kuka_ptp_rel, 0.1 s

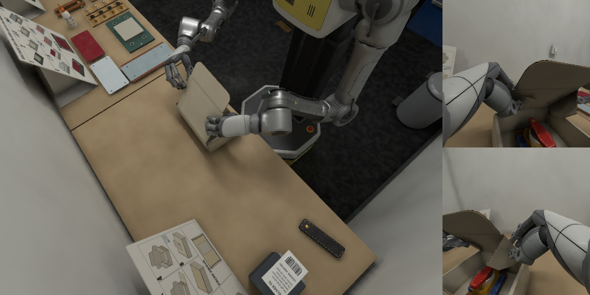R joints 3 29 -25 129 22 -35 54, 558 -104 955, 31 78 -55, 90 -5 44, 10, tips 16 32 133, 26 57 135, 6 58 135, -11 61 130. L joints 5 13 -13 127 40 -50 27, 576 77 957, 23 -80 -56, -90 5 -44, 3, tips 16 -32 133, 20 -50 134, 6 -52 134, -11 -58 129. Torso joints 740. Base. Camera 774 445 1654, -21 -34 -91, -78 62 -5

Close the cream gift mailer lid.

R: PTP_REL {A1 0.73, A2 1.11, A3 1.28, A4 1.99, A5 -0.19, A6 -3.18, A7 1.46}
R: GRIP(23.9)
R: SET_thumb({thumb_x -0.5, thumb_y -3.1, thumb_z 0.8})
R: SET_index({index_x -0.1, index_y 7.8, index_z 0.5})
R: SET_middle({middle_x 0.1, middle_y 6.2, middle_z 0.4})
R: SET_ring({ring_x 0.0, ring_y 4.4, ring_z 0.5})
L: PTP_REL {A1 -0.01, A2 0.03, A3 0.02, A4 0.00, A5 0.05, A6 0.02, A7 -0.01}
L: GRIP(0.0)
L: SET_index({index_x -1.3, index_y 2.0, index_z -0.7})
L: SET_middle({middle_x -0.6, middle_y 1.0, middle_z -1.0})
